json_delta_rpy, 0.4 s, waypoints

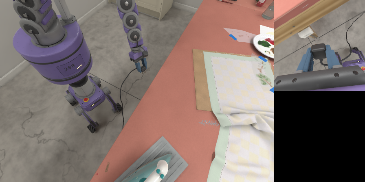R 431 309 867, 37 -1 -93, -4 -100 0, 35. Base. Camera 777 -63 1499, -35 33 -88, 68 74 1

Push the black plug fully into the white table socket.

{"arm": {"position": {"x": -0.4, "y": -0.3, "z": -49.0}, "rotation": {"roll": 0.0, "pitch": -0.1, "yaw": 0.1}, "grip": 0.00}, "base": {"forward": 0.0, "left": -0.1, "turn_left": 0.0}}
